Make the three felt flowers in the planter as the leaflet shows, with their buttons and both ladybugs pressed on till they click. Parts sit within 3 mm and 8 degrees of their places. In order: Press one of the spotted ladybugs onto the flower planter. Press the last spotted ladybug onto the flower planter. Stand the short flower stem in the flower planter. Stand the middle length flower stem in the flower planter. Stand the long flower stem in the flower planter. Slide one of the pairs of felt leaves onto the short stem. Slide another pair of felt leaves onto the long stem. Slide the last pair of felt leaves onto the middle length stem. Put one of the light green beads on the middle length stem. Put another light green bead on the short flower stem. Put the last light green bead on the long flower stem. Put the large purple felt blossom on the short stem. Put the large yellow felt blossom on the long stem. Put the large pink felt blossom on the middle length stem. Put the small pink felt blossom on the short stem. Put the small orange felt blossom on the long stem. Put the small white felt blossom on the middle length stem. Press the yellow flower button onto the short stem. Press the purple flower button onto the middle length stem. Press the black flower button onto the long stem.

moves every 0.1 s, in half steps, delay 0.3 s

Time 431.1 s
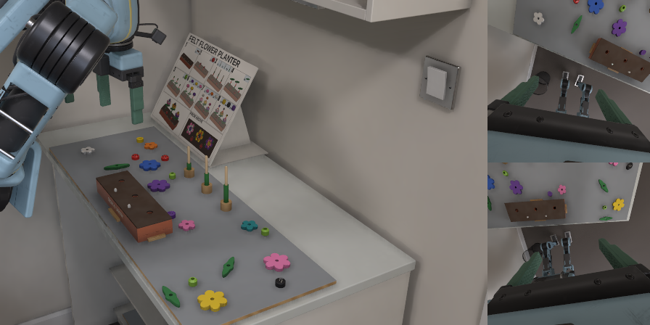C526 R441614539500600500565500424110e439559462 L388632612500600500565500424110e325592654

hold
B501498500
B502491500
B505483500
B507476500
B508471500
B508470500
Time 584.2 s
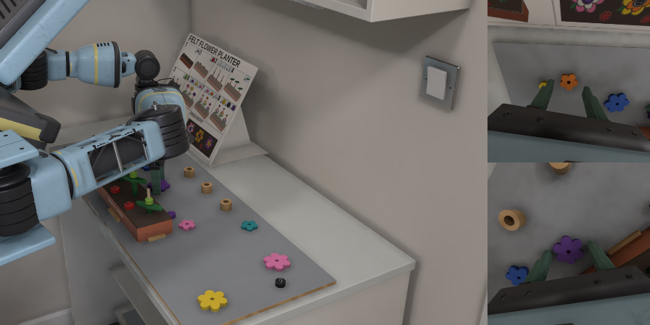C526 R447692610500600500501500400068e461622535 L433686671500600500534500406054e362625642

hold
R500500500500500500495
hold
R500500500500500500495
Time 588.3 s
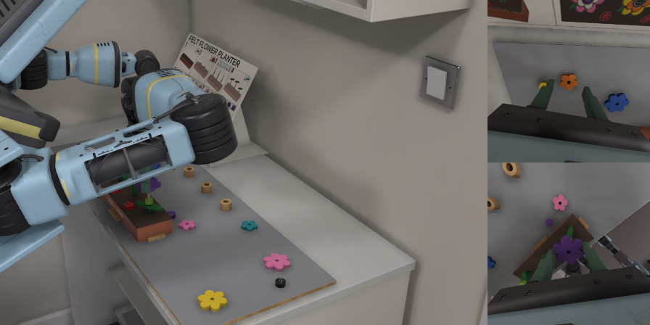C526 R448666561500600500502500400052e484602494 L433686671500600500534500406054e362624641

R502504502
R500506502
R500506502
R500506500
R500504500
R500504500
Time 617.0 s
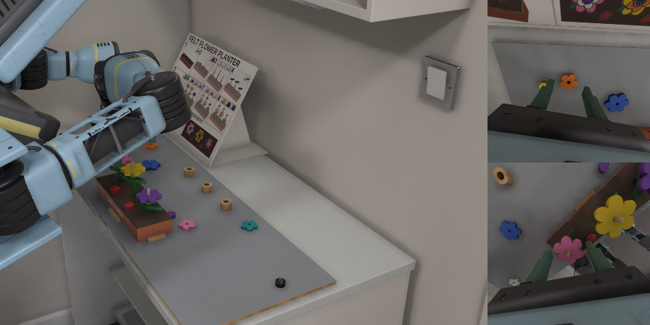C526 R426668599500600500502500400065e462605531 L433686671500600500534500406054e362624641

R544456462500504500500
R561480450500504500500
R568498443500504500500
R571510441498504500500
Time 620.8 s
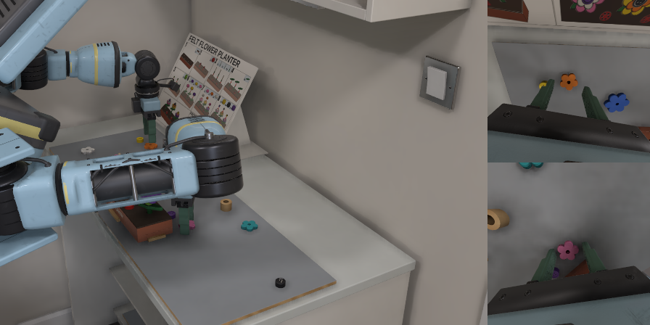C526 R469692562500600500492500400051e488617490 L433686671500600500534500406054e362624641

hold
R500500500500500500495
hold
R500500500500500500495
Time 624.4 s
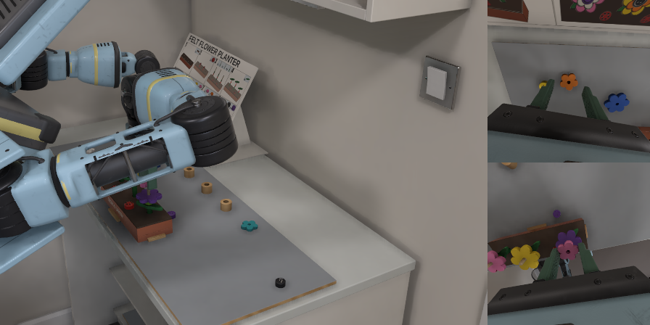C526 R448665561500600500551500414037e485603494 L433686671500600500534500406054e362625642

hold
R500502500500502500500
R500506500500504500500
R500508500
R500506500
R500506500
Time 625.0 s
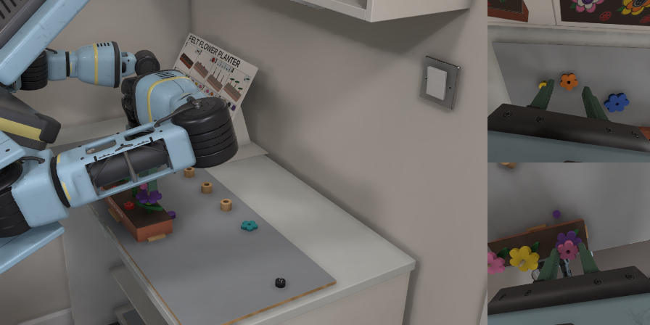C526 R448666561500600500551500414037e485604494 L433686671500600500534500406054e362625642

R502506500
R502506500
R500504500
R500504500
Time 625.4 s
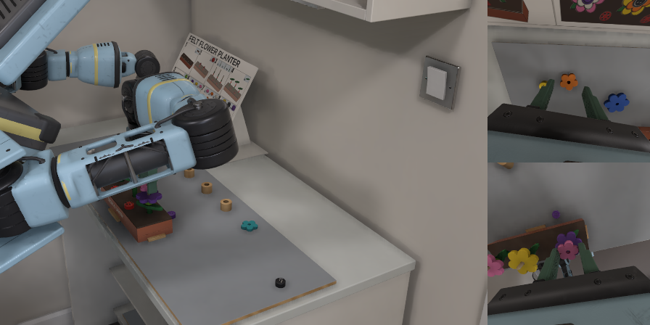C526 R448667561500600500550500413037e485604494 L433686671500600500534500406054e362625642

R500506500
hold
hold
hold
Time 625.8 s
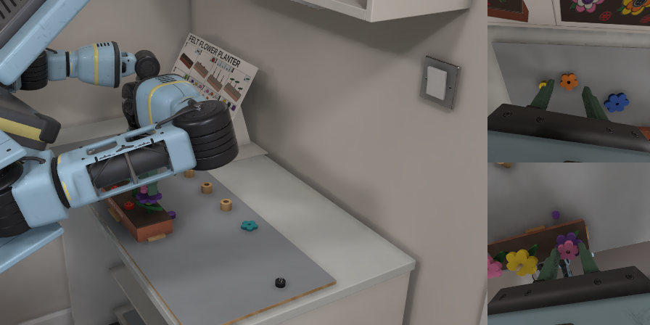C526 R448668561500600500550500413037e485605494 L433686671500600500534500406054e362625642

R500504500
R500508500
R500510500
R500508500
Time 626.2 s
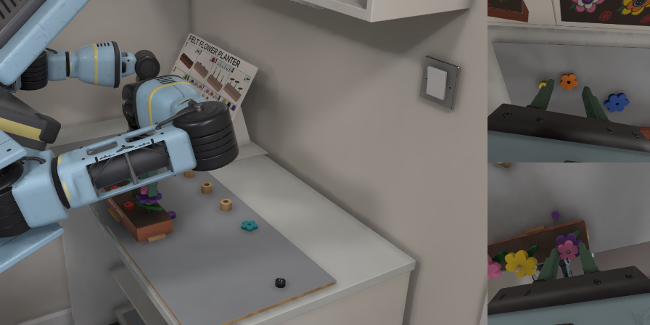C526 R448669561500600500550500413037e485605494 L433686671500600500534500406054e362625642

R500506500
R500504500
hold
R500502500
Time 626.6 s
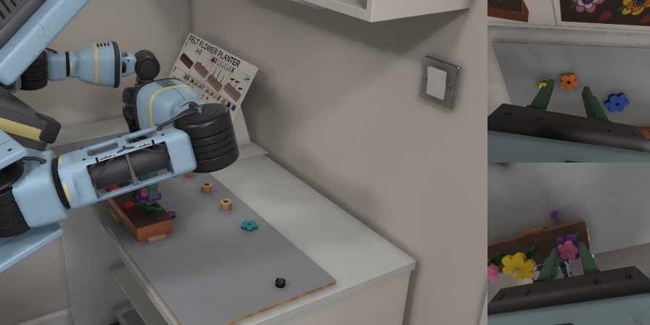C526 R448671561500600500550500413037e485606494 L433686671500600500534500406054e362625642

hold
hold
R500502500500500500514
R500502500500500500511
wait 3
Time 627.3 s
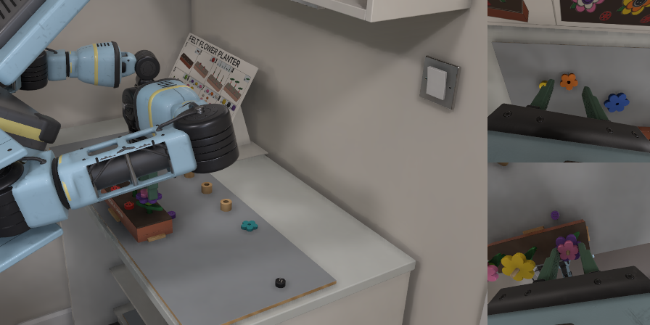C526 R448671561500600500550500413037e485606494 L433686671500600500534500406054e362625642

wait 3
R500486500
R502468498
R507446495500502500500e496470487
R516440484500506500500
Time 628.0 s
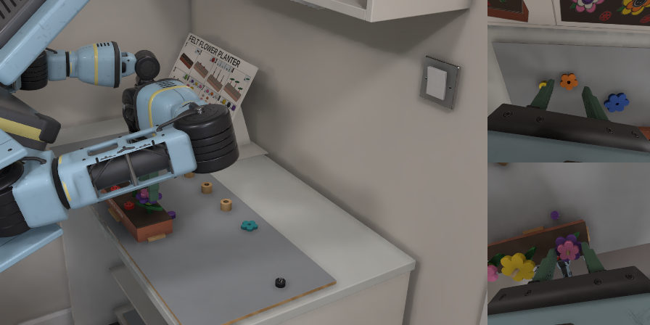C526 R448671561500600500550500413048e485607494 L433686671500600500534500406054e362625642

R543460466500514500500
R570490449500522500500
R581508442500526500500e515512419
R581512442500526500500
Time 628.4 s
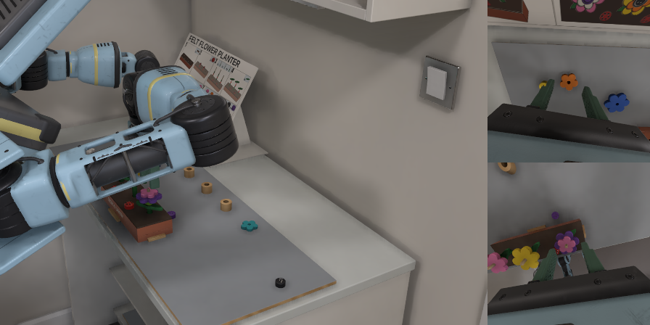C526 R450661560500600500548500412048e485601491 L433686671500600500534500406054e362625642

R579514442500524500500
R578518444498524500500e502516430
R580514444498526500500
R579512442500526500500
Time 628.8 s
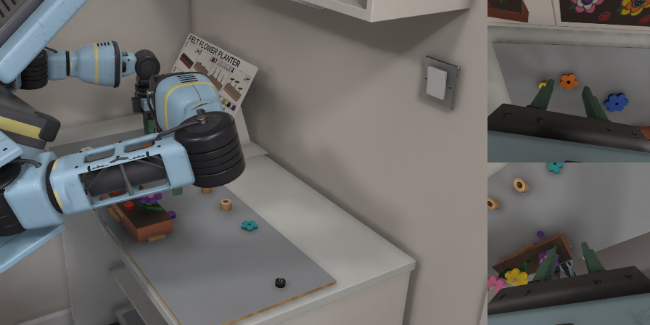C526 R466661548500600501531501405048e488603474 L433685671500600500534500406054e362624641

R579512440500526500500
R581512441498526500500
R581514442498526500500e491512450
R578514444500524498500
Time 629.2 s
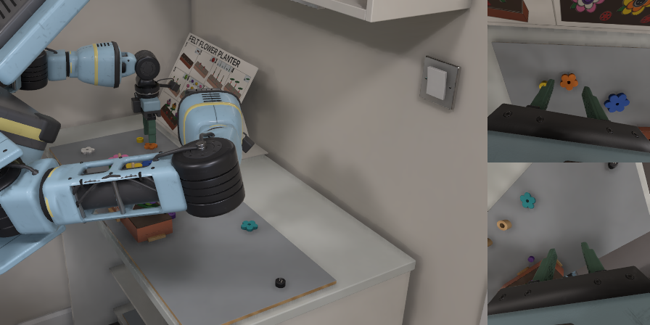C526 R483664536500600500513500401048e488608459 L433686671500600500534500406054e362625642

R576514446500524498500
R574518444500526500500
R572524445500524500500
R565534452500520498500
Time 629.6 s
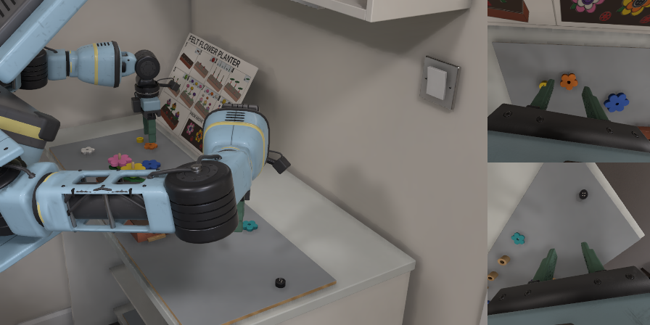C526 R501667523500600500494500400048e486611447 L433685671500600500534500406054e362624641

R547542468500514498500
R527546481498510500500e500508498 Le500498500
R513542492
R506534497
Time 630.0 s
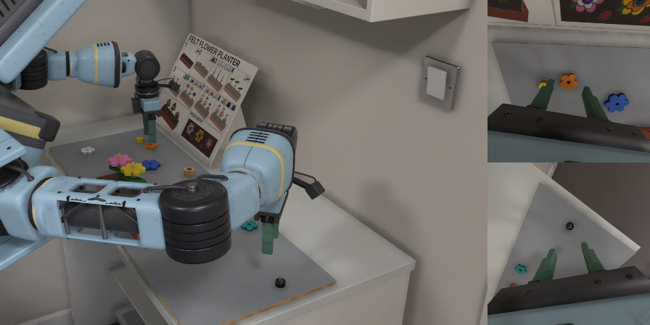C526 R516673512500600500476500403048e484615441 L433686671500600500534500406054e362624641

R502526498
R502520500
R500514500
R500510500
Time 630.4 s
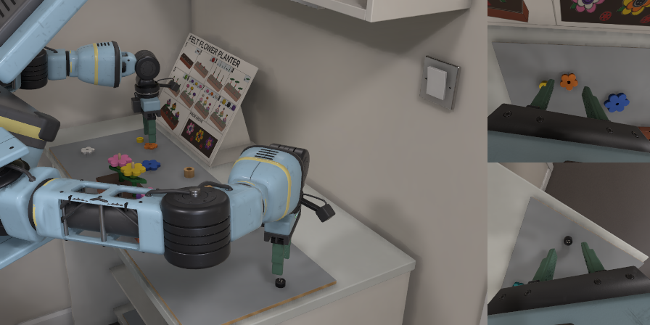C526 R520682509500600499472499404048e485617441 L433686671500600500534500406054e362624641

hold
hold
hold
L500506500
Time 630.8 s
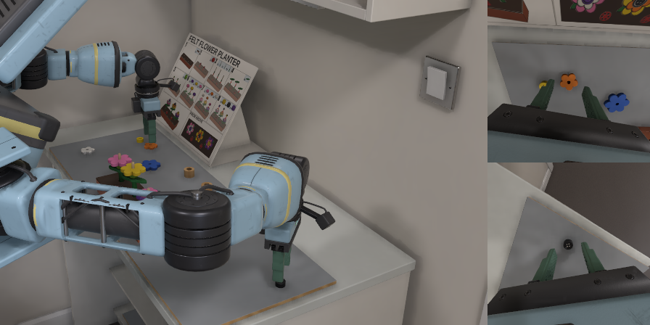C526 R520685509500600500472500404048e485618442 L433686671500600500534500406054e362624641

L500514498
L502520498
L502520498
L500518500
L500516500
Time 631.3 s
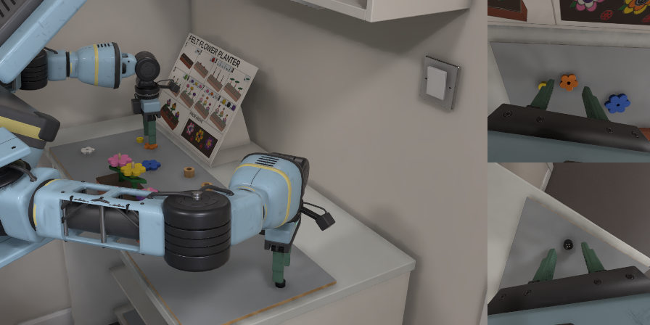C526 R520685509500600500472500404048e485618442 L433687671500600500534500406054e362625641

L500514500
L500510500
hold
hold
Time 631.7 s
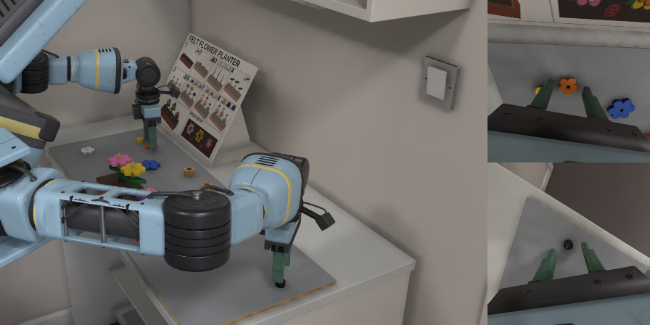C526 R520685509500600500472500404048e485618442 L433691671500600500534500406054e363627641

hold
L500500500500500500495
hold
L500500500500500500495
hold
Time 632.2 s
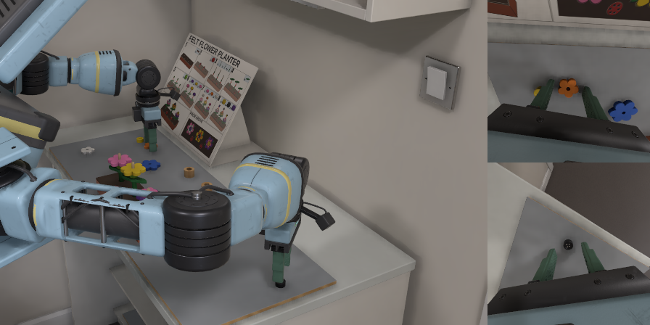C526 R520685509500600500472500404048e485618442 L433692671500600500534500406054e363628641

L500500500500500500495
hold
L500500500500500500495
hold
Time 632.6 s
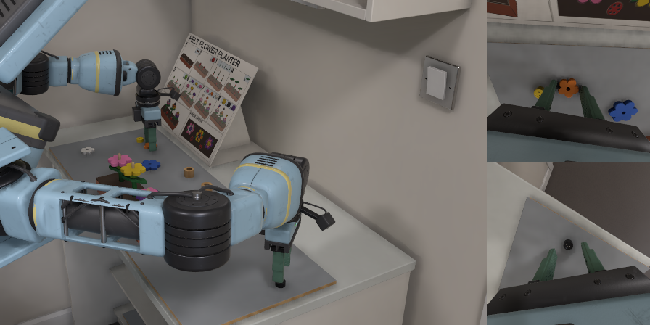C526 R520685509500600500472500404048e485618442 L433692671500600500534500406045e363628641

L500500500500500500495
hold
L500500500500500500495
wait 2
L500490500
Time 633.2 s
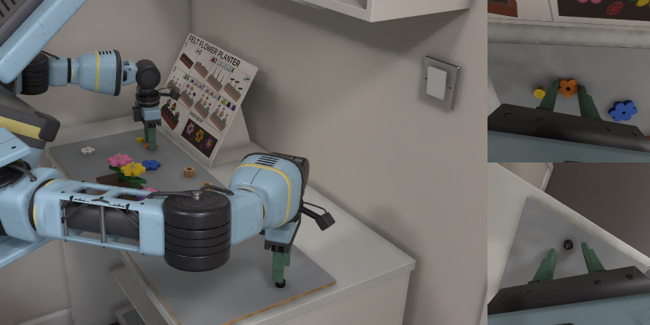C526 R520685509500600500472500404048e485618442 L433692671500600500534500406037e363628641

L500478498
L502460498
L502444498
L500426500
L498414500
L499410490
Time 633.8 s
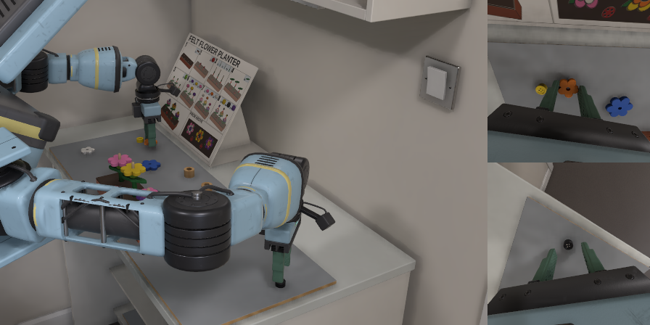C526 R520685509500600500472500404048e485618442 L433688670500600500534500406037e362625641

L501412476500498500500e496452499
L503428452500496500500
L501446432500496502500
L504468416500496502500
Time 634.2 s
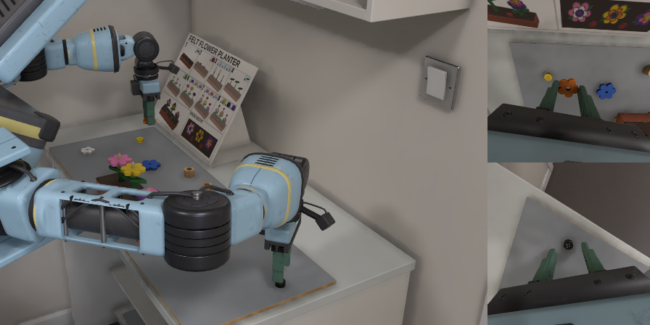C526 R520685509500600500472500404048e485618442 L433670670500600500535500406037e361618641

L504484410498494500500
Re502500500 L505492406498494500500e494488501
L505494406498494500500
L505494402500494500500
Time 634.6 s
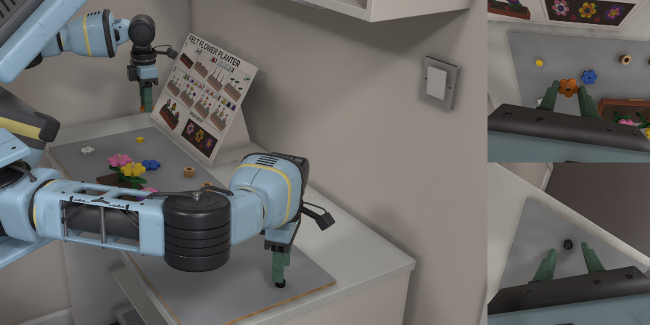C526 R520685509500600500472500404048e485619442 L434658656500600501537501407037e359611642

L503496404500494500500
L503496406498494502500e516488490
L503498406498494502500
L505496406500496500500
